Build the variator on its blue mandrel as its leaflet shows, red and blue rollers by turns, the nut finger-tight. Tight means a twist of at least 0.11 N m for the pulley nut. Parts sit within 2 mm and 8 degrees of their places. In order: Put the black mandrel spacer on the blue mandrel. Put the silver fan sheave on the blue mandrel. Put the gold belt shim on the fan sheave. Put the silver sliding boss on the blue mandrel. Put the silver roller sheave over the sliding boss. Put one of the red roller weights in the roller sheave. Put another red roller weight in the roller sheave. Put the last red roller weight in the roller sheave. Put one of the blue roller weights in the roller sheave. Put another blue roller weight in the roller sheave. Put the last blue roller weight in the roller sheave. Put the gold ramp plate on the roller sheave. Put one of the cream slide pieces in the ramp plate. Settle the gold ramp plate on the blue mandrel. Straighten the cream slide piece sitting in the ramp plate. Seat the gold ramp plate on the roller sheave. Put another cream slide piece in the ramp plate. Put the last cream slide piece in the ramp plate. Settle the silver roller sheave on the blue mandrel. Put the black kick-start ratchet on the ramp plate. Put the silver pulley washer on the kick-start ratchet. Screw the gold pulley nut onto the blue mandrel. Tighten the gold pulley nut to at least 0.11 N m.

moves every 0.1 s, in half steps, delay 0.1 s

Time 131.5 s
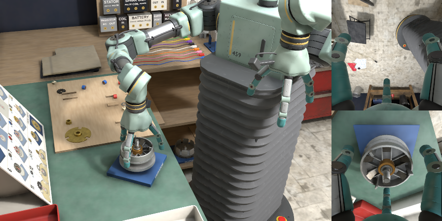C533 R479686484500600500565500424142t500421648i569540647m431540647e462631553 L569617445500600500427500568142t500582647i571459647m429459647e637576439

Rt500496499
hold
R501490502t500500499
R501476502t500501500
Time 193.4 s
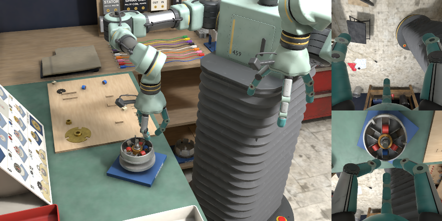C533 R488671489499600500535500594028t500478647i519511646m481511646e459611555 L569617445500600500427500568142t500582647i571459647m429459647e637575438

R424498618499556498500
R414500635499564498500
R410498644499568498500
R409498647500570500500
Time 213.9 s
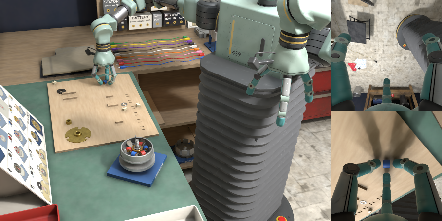C533 R435699619500600500588500547029t500478647i519511646m480511646e482615665 L569617446500600500427500568142t500582647i571459647m429459647e637576439

hold
Rt500505500i497498500m504498500
hold
Rt500505500m504498500
Rt500505500i497498500m504498500
Rt500505500i497498500m504498500
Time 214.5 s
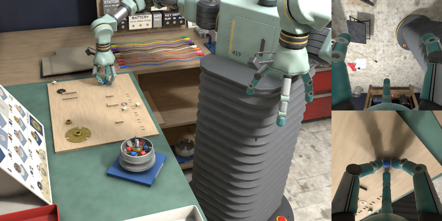C533 R435699619500600500588500547020t500483647i516510646m484509646e482615665 L569617446500600500427500568142t500582647i571459647m429459647e637576439

Rt500505500i497498500m504498500
Rt500501500i501500500m504498500
Rt500499500i501500500m504498500
Rm504498500
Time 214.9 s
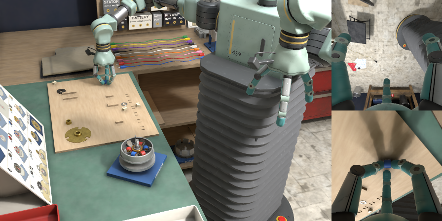C533 R435698619500600500588500547014t500486647i516509647m488507647e482615665 L569617446500600500427500568142t500582647i571459647m429459647e637576439

Rm504497500
Rm504497500
Rm505497500
Rt500502499i498499499m502499499
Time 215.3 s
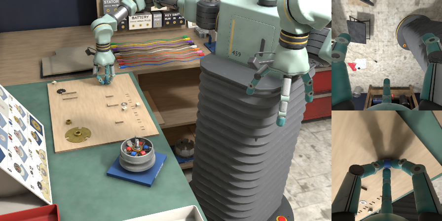C533 R435699619500600500588500547012t500485647i516509647m493504647e482615665 L569617446500600500427500568142t500582647i571459647m429459647e637576439

Rt500507497i492496497m507497496
Rt500511495i488493494m510494492
R502492499t500508496i490494495m508496494
R502486501t500508496i490493494m508495494
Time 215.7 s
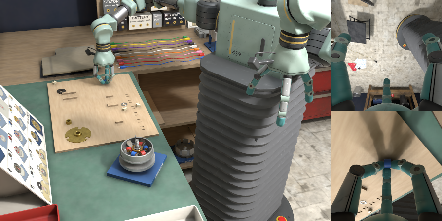C533 R435699619500600500588500547006t500488646i514509646m496502645e482615665 L569617446500600500427500568142t500582647i571459647m429459647e637576439

R502472501
R502464501t500508496i490492494m508495495
R504464499
R502472499t500509496i489492494m509495495
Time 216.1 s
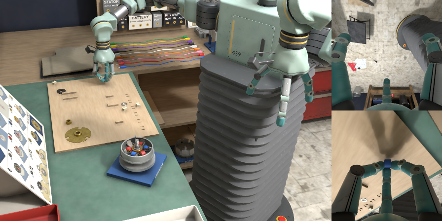C533 R435695619500600500588500547006t500488646i513509646m496502645e484614666 L569617446500600500427500568142t500582647i571459647m429459647e637576439

hold
R502490499i489491493m509495494
Rt500510495
Ri488491493m510495493
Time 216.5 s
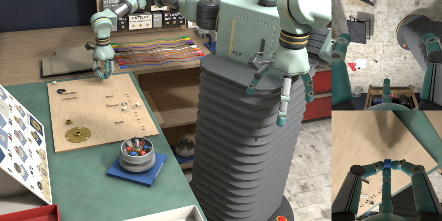C533 R435692619500600500588500547006t500488646i514509646m496502645e484614666 L569617446500600500427500568142t500582647i571459647m429459647e637576439

hold
hold
R506484490501494502500t500511494i487490492
R510464475503484503500m510494493
R519432441505464505500i486490492
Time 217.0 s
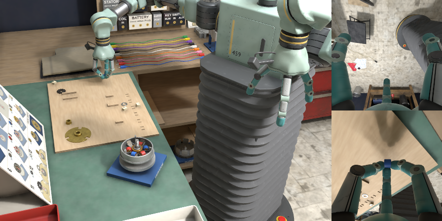C533 R435691618500600500587500549005t500488646i514509646m497502645e484614666 L569617446500600500427500568142t500582647i571459647m429459647e637576439

R532406409507442504500t500512494
R542394377512424505500i486489491m511494493
R547398359516410504500
R550426348518404504500
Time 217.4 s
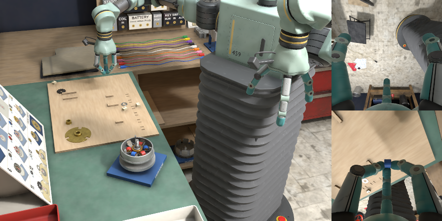C533 R440676602496600504566500575005t500488646i513509646m497502645e476612659 L569617446500600500427500568142t500582647i571459647m429459647e637576439

R552456345519402501500
R552480345520402499500e403494354 Le496500499
R552492345520402499500
R549494344522402498500
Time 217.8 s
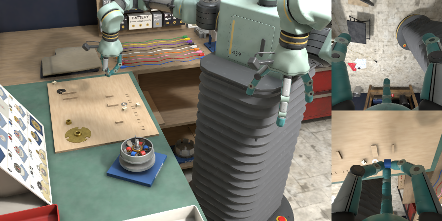C533 R448669576491599512515490598005t500488646i513509646m497502645e460612636 L569617446500600500427500568142t500582647i571459647m429459647e637575439

R552496345524402496500
R551496343525404493500
R552496345527404493500m509494494
R552496345528404490500
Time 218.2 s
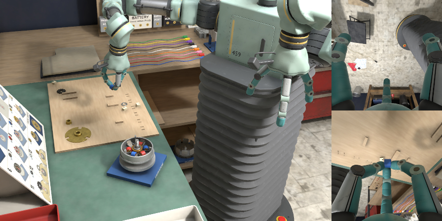C533 R456669550485597519459476588005t500488646i513509646m497502645e450608604 L569617446500600500427500568142t500582647i571459647m429459647e637576439

R552498345528404488500
R552498345529406486500
R552498345531406485500
R550496346533406485500
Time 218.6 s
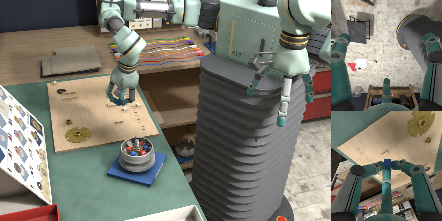C533 R464669524479594526418469548005t500488646i513509646m497502645e454601570 L569617445500600500427500568142t500582647i571459647m429459647e637575439

R549496350533410483500
R544498364531418483500
R538502386527432485500i486488491m509495494
R527508422518452489500
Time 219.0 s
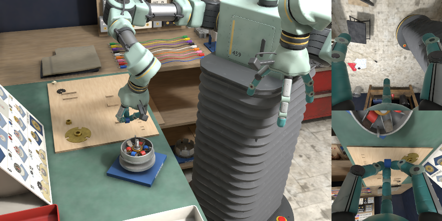C533 R472669499474591532404474495005t500488646i513509646m497502645e468597543 L569617445500600500427500568142t500582647i571459647m429459647e637575439

R515512457511470493500
R506512484
R501506496
hold
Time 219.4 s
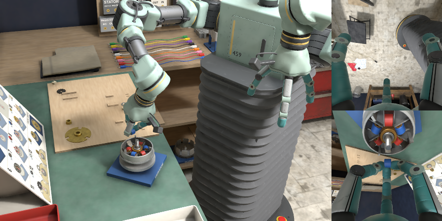C533 R474671491472590534405479477005t500488646i513509646m497502645e473597536 L569617445500600500427500568142t500582647i571459647m429459647e637575439

hold
hold
hold
R501498504i486487491m508495495
